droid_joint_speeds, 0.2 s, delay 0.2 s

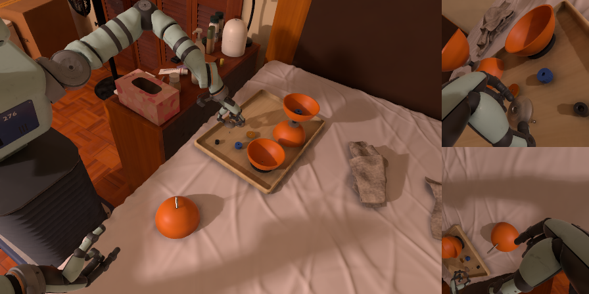R joints 78 56 -30 99 -99 82 -66, 599 -52 203, 0 100 0, 18 0 -98, 45, tips 13 0 105, 13 78 106, 5 37 63. L joints 64 111 -61 105 87 -46 63, 551 515 50, 0 0 -100, -94 -34 0, 22, tips 13 -15 91, 13 -63 92, 5 -37 56. Torso joints 80. Base. Camera 837 -127 687, -29 61 -74, 85 52 9

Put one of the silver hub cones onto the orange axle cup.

[0.00, 0.00, 0.00, 0.00, 0.00, 0.00, 0.00, 0.44, 0.000, 0.000, 0.000, 0.000, 0.000, 0.000, 0.000, 0.000, 0.000, 0.16, -0.04, 0.22, 0.22, 0.12, -0.43, 0.20, 0.75, 0.000, 0.000, 0.000, 0.000, 0.000, 0.000, 0.000, 0.000, 0.000, 0.000, 0.000, 0.000, 0.00]
